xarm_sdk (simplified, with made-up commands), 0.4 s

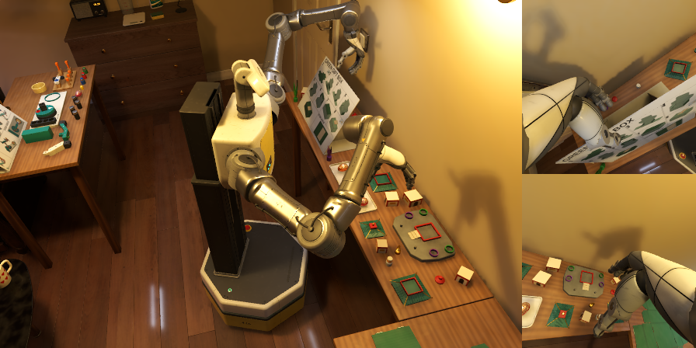R 555 -193 1075, 0 0 -100, 100 0 0, 104, tips 9 -10 133, 25 112 135, 7 113 135, -11 113 131. L 392 510 1076, -46 -20 -86, -79 -35 50, 56, tips 13 -15 134, 25 -87 135, 6 -87 135, -11 -88 131. Base. Camera 404 -1174 1995, -19 71 -68, 98 19 -8
right.set_servo_cartesian([554.6, -192.8, 1074.9, -179.9, 0.1, 90.0])
right.set_gripper_position(850)
right.move_thumb(8.8, -9.9, 133.1)
right.move_index(24.9, 112.2, 134.9)
right.move_middle(6.5, 112.7, 135.4)
right.move_ring(-11.4, 113.1, 131.4)
left.set_servo_cartesian([392.0, 509.8, 1076.4, 149.8, 0.1, -66.5])
left.set_gripper_position(456)
left.move_thumb(12.8, -15.0, 133.9)
left.move_index(24.7, -86.8, 135.4)
left.move_middle(6.3, -86.7, 135.1)
left.move_ring(-11.2, -87.7, 131.3)
base.move(0.0, 0.0, 0.0)

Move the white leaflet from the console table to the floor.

right.set_servo_cartesian([554.6, -192.7, 1074.9, -179.9, 0.0, 90.0])
left.set_servo_cartesian([384.4, 507.3, 1062.6, 149.8, 0.1, -66.4])
left.set_gripper_position(358)
left.move_thumb(13.7, -22.0, 133.9)
left.move_index(24.7, -79.8, 135.4)
left.move_middle(6.3, -79.7, 135.1)
left.move_ring(-11.1, -80.7, 131.3)
